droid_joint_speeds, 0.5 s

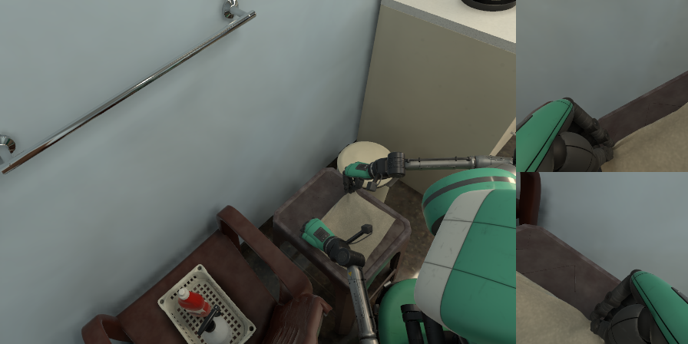R joints -47 26 47 134 36 -40 42, 323 -483 560, 14 10 -99, 77 -63 5, 0, tips 16 40 124, 22 50 126, 3 45 124, -12 47 122, -27 49 109. L joints 66 -9 -86 77 -5 -42 64, 454 -335 554, 16 -40 -90, -67 63 -40, 0, tips 15 -41 124, 22 -51 126, 3 -47 125, -12 -47 122, -27 -49 109. Torso joints 46. Camera 495 170 1611, 12 -57 -81, -99 -4 -12

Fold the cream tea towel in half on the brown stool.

[0.26, 0.02, -0.22, -0.13, -0.39, -0.08, 0.07, 1.00, 0.000, 0.000, 0.000, 0.000, 0.000, 0.000, 0.000, 0.000, 0.000, 0.000, 0.000, 0.000, 0.000, 0.000, 0.000, 0.04, -0.20, -0.01, -0.39, 0.11, 0.10, -0.08, 1.00, 0.000, 0.000, 0.000, 0.000, 0.000, 0.000, 0.000, 0.000, 0.000, 0.000, 0.000, 0.000, 0.000, 0.000, 0.000, 0.000]
